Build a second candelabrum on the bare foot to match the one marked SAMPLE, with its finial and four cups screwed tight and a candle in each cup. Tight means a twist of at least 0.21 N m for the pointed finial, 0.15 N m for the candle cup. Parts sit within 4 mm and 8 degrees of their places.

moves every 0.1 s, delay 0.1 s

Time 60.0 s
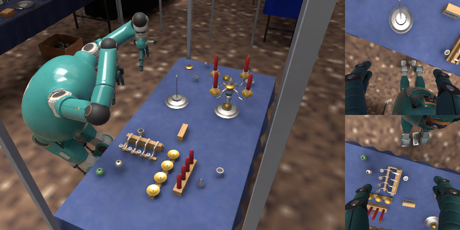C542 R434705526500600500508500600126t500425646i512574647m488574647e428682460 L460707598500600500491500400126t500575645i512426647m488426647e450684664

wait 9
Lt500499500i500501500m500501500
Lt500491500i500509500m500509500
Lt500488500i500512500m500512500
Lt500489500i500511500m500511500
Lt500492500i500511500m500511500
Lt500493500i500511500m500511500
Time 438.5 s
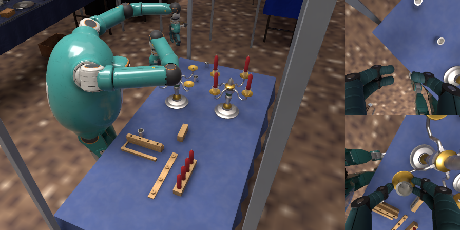C542 R480724583500600500595500532037t500473645i512527647m488527647e498673511 L504729688501600500537499407030t500524629i512477630m488477630e429673688

R501499499500446500500
R502500500500445500500
R502500500500445500500
R501500500500458500500t500505500i500494500m500494500
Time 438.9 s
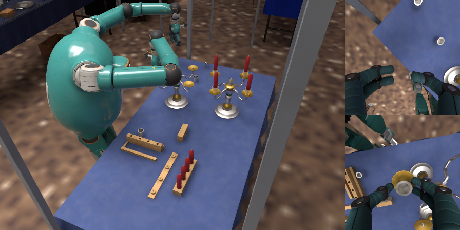C542 R481724582500600500541500591037t500473645i512527647m488527647e498672510 L504729688501600500537499407030t500524629i512477630m488477630e429673688

R500500500500480500500
Ri500494500m500494500
Rt500505500i500494499m500494499
R500501500500501500500t500504500i500494499m500494499
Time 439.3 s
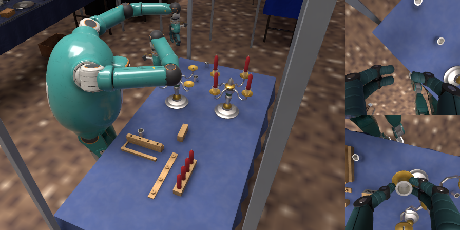C542 R481724582500600500514500599027t500477645i512522647m488521647e498672510 L504729688501600500537499407030t500524629i512477630m488477630e429673688

Rt500504500i500499499m500499499
R500500500500502500500t500501500i500499500m500499500
Rt500512496i500490497m500490497
R500500500500513500500t500523489i500480493m500480493
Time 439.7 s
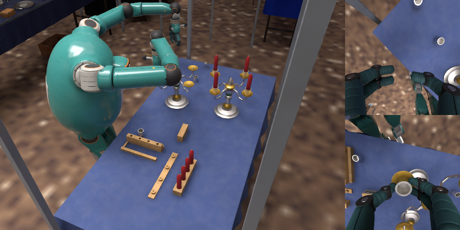C542 R481724582500600500516500599024t500480646i512521647m488520647e498673510 L504729688501600500537499407030t500524629i512477630m488477630e429673688

R499500500500534500500t500531483i500474489m500474489
R499500500500549500500m500476489
R498500500500553500500i500474489m500475489
R498500501500554500500
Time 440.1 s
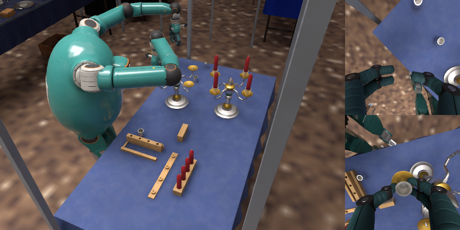C542 R481724583500600500564500577019t500482644i512519646m488518646e498673510 L504729688501600500537499407030t500524629i512477630m488477630e429673688

R498500501500555500500
R499499501500555500500
R499499501500554500500
R499500501500554500500
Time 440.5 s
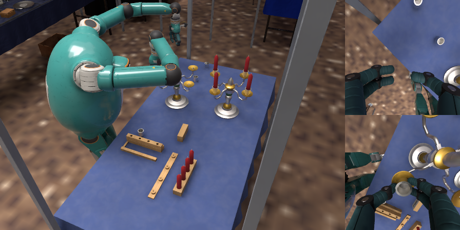C542 R480724583500600500600500506019t500482644i512519646m488518646e498673511 L504729688501600500537499407030t500524629i512477630m488477630e429673688

R499500501500554500500
R499500502500554500500
R500499502500554500500
R500499502500554500500
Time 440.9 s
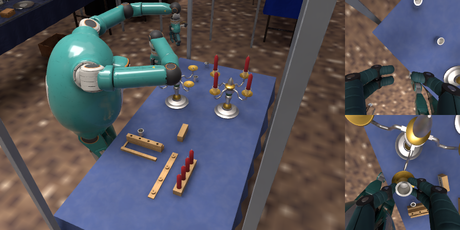C542 R480724584500600499573499432019t500482644i512519646m488518646e498672512 L504729688501600500537499407030t500524629i512477630m488477630e429673688

R500499501501554500500
R501499501501554500500
R501499501500555500500
R501499501500555500500
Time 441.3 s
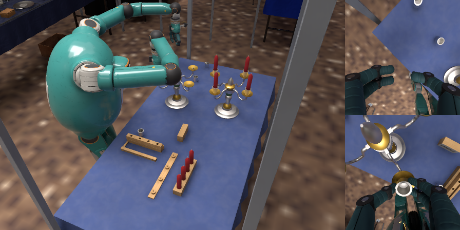C542 R481724584500600500501500400019t500482644i512519646m488518646e498672512 L504729688501600500537499407030t500524629i512477630m488477630e429673688

R502499500500554500500
R502499500500554500500
R502499499500554500500
R502499499500542499500
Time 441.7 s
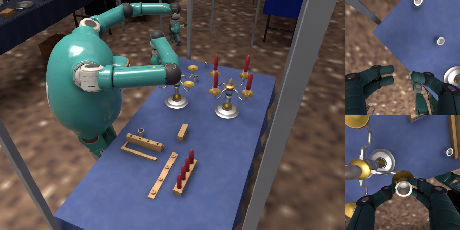C542 R481724584499600499428499430019t500482644i512519646m488518646e498672512 L504729688501600500537499407030t500524629i512477630m488477630e429673688

R501499500500521499500
R501499500500506500500
hold
hold
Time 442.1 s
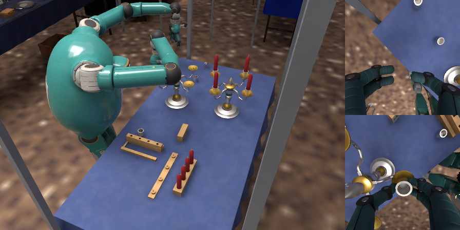C542 R481724584499600499411499454019t500482644i512519646m488518646e498672512 L504729688501600500537499407030t500524629i512477630m488477630e429673688

R501499499500514499500
R501499499500525499500
R501499499500519500500
hold
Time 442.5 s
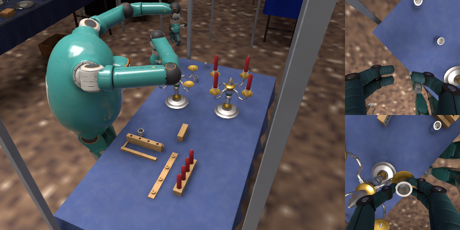C542 R481724584500600499404500474019t500482644i512518646m488519646e498672512 L504729688501600500537499407030t500524629i512477630m488477630e429673688

hold
R501499500500507499500
R501500500500513499500
R501500500500510500500
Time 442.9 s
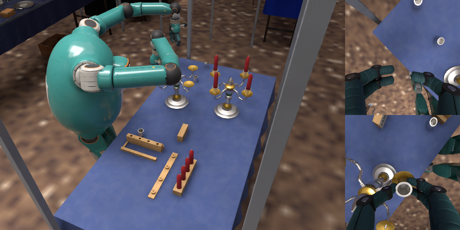C542 R481724583500600500402500482019t500482644i512517646m488519647e498672511 L504729688501600500537499407030t500524629i512477630m488477630e429673688

hold
Rt500529485i500476489m500473488
hold
R501499500500502499500
R502499500500508499500
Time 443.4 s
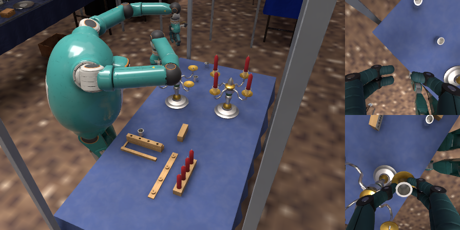C542 R481724583499600500401499488019t500482644i512517646m488519647e498672511 L504729688501600500537499407030t500524629i512477630m488477630e429673688

R502499500500513500500
R502499500500510500500
hold
hold
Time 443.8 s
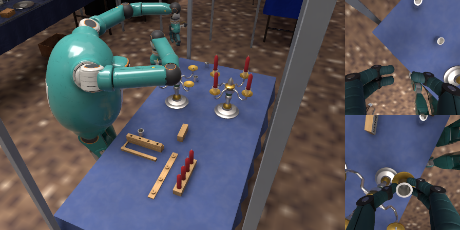C542 R481724583499600499400499500018t500483644i512517646m488520647e498672511 L504729688501600500537499407030t500524629i512477630m488477630e429673688

R501500501501507499500t500528485m500471487
R501500501500513499500
R502499501500510500500
Ri500479490
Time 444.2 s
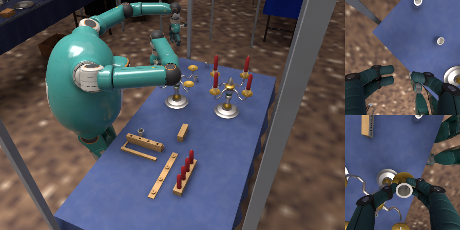C542 R481724583500600500401500511018t500483644i512515646m488521647e498672511 L504728688501600500537499407030t500524629i512477630m488477630e429673688

hold
hold
R502500501500507499500
R502500501500513499500
R502499501500510500500
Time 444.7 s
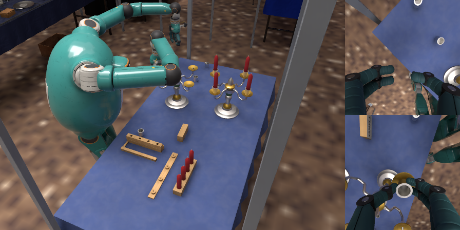C542 R481724583500600500401500516018t500483644i512515646m488521647e498672511 L504729688501600500537499407030t500524629i512477630m488477630e429673688

R502499501500505500500
Rm500469486
hold
Rt500521490i500486494m500476490
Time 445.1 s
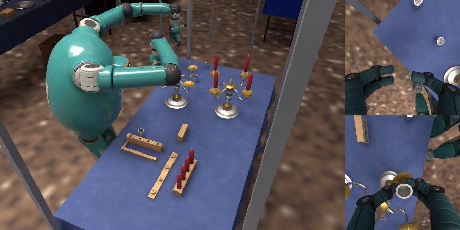C542 R481724583499600500403499524017t500483644i512514646m488521647e498672511 L504729688501600500537500407030t500524629i512477630m488477630e429673688

Rt500507497i500495498m500491497
Rt500499500i500501500m500501500
Rt500498500i500502500m500502500
Rt500497500i500503500m500502500
R502500502t500496500i500503500m500503500
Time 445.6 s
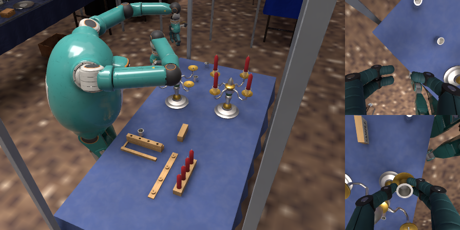C542 R481724583500600500403500525022t500481644i512517646m488524647e498672510 L504728688501600500537500407030t500524629i512477630m488477630e429673688

Rt500489501i500512500m500508500
Ri500513499
Rt500492501i500512499m500503499
Ri500504500
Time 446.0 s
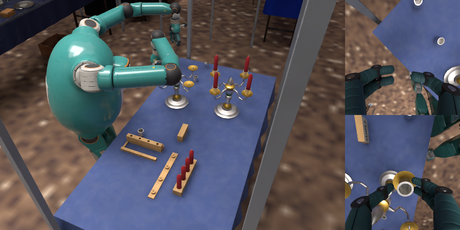C542 R482724583500600500403500525041t500472645i512529646m488531647e498672511 L504729688501600500537499407030t500524629i512477630m488477630e429673688

hold
Ri500498501
Ri500498500
hold
Ri500499500
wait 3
R500501500
hold
hold
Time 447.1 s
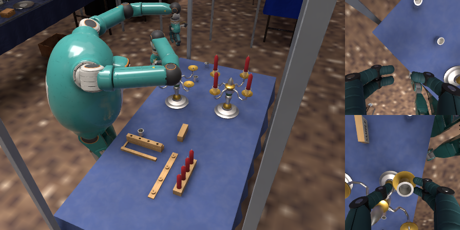C542 R482724583500600500403500525043t500470645i512530647m488530646e498672511 L504729688501600500537499407030t500524629i512477630m488477630e429673688

hold
Lt500502502i500498502m500498502
Lt500510509i500487511m500488511
Lt500528517i500469517m500469517
Lt500541515i500461514m500461514
Lt500539507i500466506m500466506
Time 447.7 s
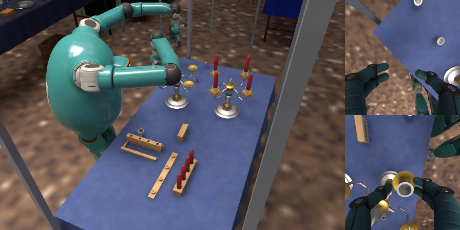C542 R482724583500600500403500525043t500470645i512530647m488530646e498672511 L504729688501600500537499407068t500542643i512457645m488457645e429673688

hold
Lt500512498i500487499m500488499
Li500493499m500493499
hold
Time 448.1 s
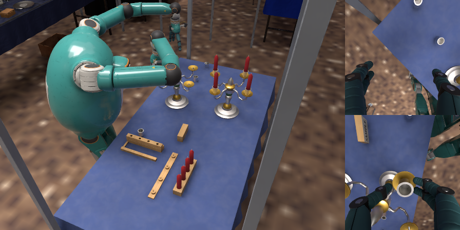C542 R482724583500600500403500525043t500470645i512530647m488530646e498672511 L504729688501600500537499407126t500574646i512428647m488428647e429673688

R500498500 L499498497t500491500i500510500m500509500
R500495500 L498494492500498500500t500488500i500512500m500512500
R500488500 L495489482500496500500t500489499i500511499m500511499
R501481500 L491483470500495500500t500491499i500510499m500510499
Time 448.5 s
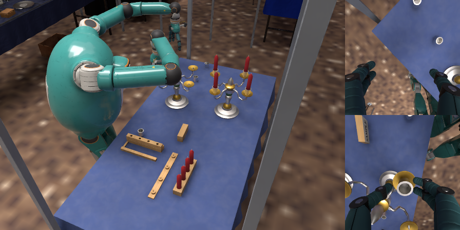C542 R482723583500600500403500525043t500470645i512530647m488530646e498672511 L504727685501600500539499408112t500565646i512437647m488436647e429672688

R502476497 L488478462500493500500t500493500i500511500m500511500
R504473493 L487476457500492500500t500494500i500512500m500512500
R509474485e500480484 L487475454500492500500t500494500i500512500m500512500
R516478475e499477472 L487475452500492501500t500493500i500512500m500512500
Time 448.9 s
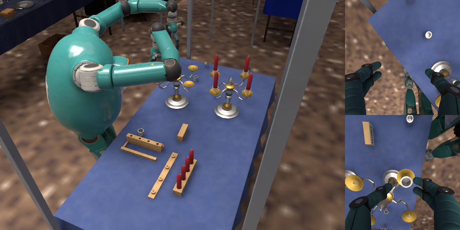C542 R483712581500600500403500525043t500470645i512530647m488530646e498666510 L499717668501600500548500412091t500557646i512449647m488449647e427669689

R523485465e497485462 L486477450499491501500t500493500i500512500m500512500
R527494459 L485480450499491500500t500492500i500512500m500512500
R529500456 L484485450499492500500t500491500i500505500m500505500
R530502455 L484492449499492501500t500491500i500505500m500505500
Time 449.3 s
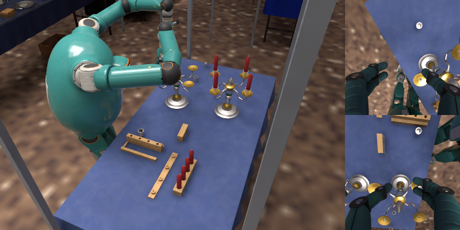C542 R493707566500600500403500525043t500470645i512530647m488530646e497660494 L492708647502600500559499419069t500549646i512463647m488462647e430664687

R530500454 L484496448500491501500t500491500
R530500455 L485499448500491501500t500495500i500501500m500501500
R530499455 L485501447499491500500t500494499i500506499m500506499
R530499455 L485501448499492500500t500497500i500501500m500501500
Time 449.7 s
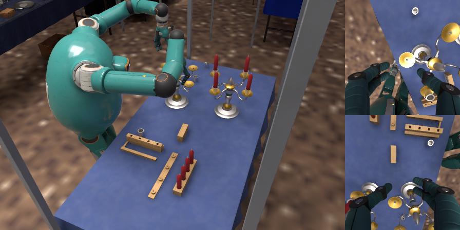C542 R507707546500600500403499525043t500469645i512530647m488530646e493661476 L486707624501600501569500428057t500539646i512465647m488465647e438664682

R530498454 L484501447500492501500t500493499i500505499m500505499
R530498453500501499500 L483501447500491501500t500498500i500498500m500498500
R530499454 L483501447499491500500
R529500456 L483500447499491500500
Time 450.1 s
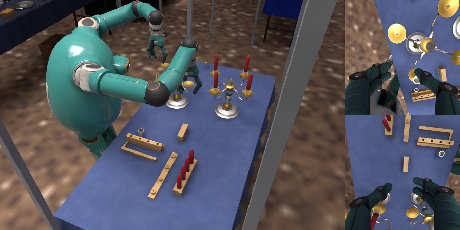C542 R520706526500600500403500526043t500469645i512530647m488530646e486661462 L479707601501600501578500437049t500534645i512468646m488468646e449663670

R528501457 L483500448500492500500
R530502456 L483500448500492500500
R530503457 L485503450499491500500
R527506458 L486510452499491500500
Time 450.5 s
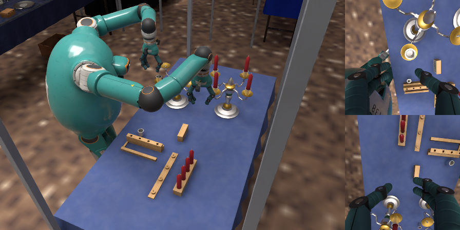C542 R533707507500600501403500526043t500469645i512530647m488530646e481661455 L472707578501600501585500447052t500535645i512466646m488466646e460661653

R522513466 L487520457499492500500
R518520474 L488531462499492500500
R512523483 L489539465499491500500
R506519491 L489542468500491500500
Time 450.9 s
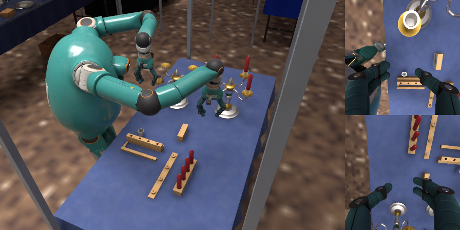C542 R542713493500600501403500526043t500469645i512530647m488530646e480663453 L466718560501600500591500459052t500535645i512466646m488466646e466664636

R502512497 L489542469500492500500
L490543468499492500500
R500501500 L491542467499492500500
L491540467499492500500
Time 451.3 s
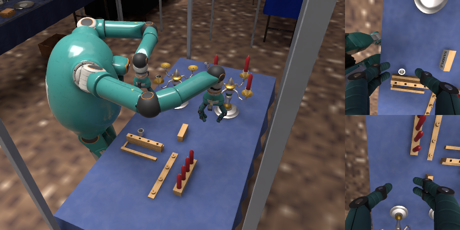C542 R543718491500600500403500526043t500469645i512530647m488530646e480665452 L462737545500600501596500471052t500535645i512466646m488466646e468674622

R500500500 L491535470500493500500
L492531474500494500500
L494525479499495499500
L495521484499496499500
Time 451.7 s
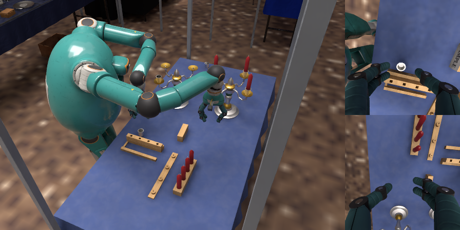C542 R543718491500600500403500526043t500469645i512530647m488530646e480665452 L458751533500600501598500481052t500535645i512466646m488466646e467683608

L496515488499497500500
L498509492500498500500
L499504496
L500502499
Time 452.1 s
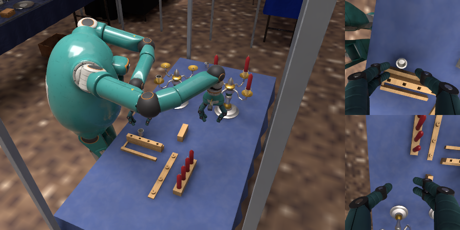C542 R543718491500600500403500526043t500469645i512530647m488530646e480665452 L457757528500600501599500485052t500535645i512466646m488466646e465688602

hold
L500500500
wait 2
L500505500
L500512500499499500500
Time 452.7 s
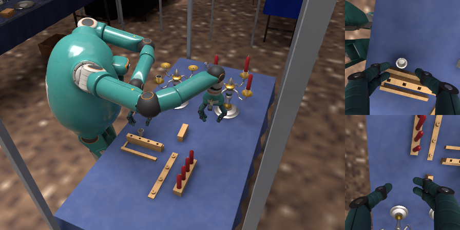C542 R543718491500600500403500526043t500469645i512530647m488530646e480665452 L457757528500600501599500485052t500535645i512466646m488466646e465688602

L499520499
L499524499
L499523499
L499520499
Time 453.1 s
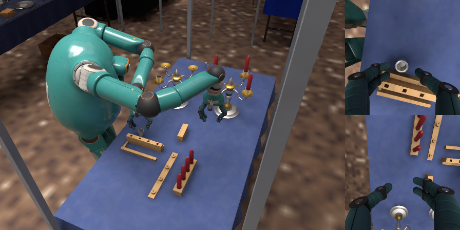C542 R543718491500600500403500526043t500469645i512530647m488530646e480665452 L457765528500600500599500486052t500535645i512466646m488466646e464692601

L500515500
L500511500
L500507500
L500504500
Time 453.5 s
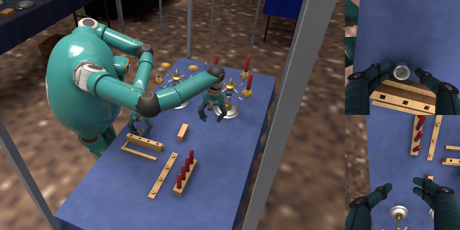C542 R543718491500600500403500526043t500469645i512530647m488530646e480665452 L457772528500600500599500486052t500535645i512466646m488466646e462696600

hold
hold
Lt500496500i500504500m500504500
Lt500495500
Li500504500m500505500
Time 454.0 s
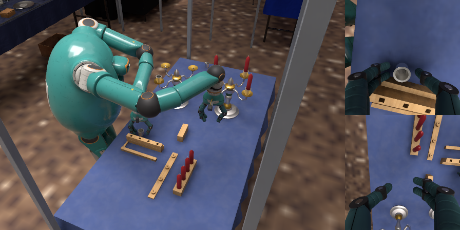C542 R543718491500600500403500526043t500469645i512530647m488530646e480665452 L457773528500600500599500486051t500535645i512467646m488466646e462696600

Lt500495500i500504500m500504500
Lt500495500i500504500m500504500
Lt500495500i500504500m500504500
Lt500495500i500504500m500504500
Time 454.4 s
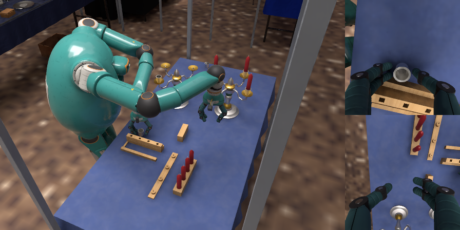C542 R543718491500600500403500526043t500469645i512530647m488530646e480665452 L457773528500600500599500486040t500528645i512471646m488471646e462696600

Lt500495500i500504500m500504500
Lt500495500i500504500m500504500
Lt500496500i500504500m500504500
Lt500496500i500504500m500504500
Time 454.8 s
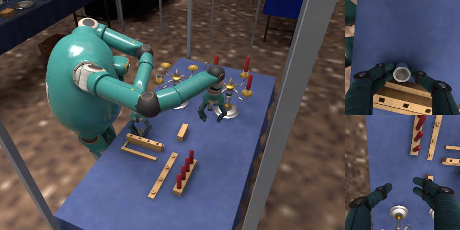C542 R543718491500600500403500526043t500469645i512530647m488530646e480665452 L457773528500600500599500486029t500522645i512476646m488476646e462696600

Lt500501500i500504500m500504500
Li500504500m500504500
Li500499500m500504500
Lm500504500
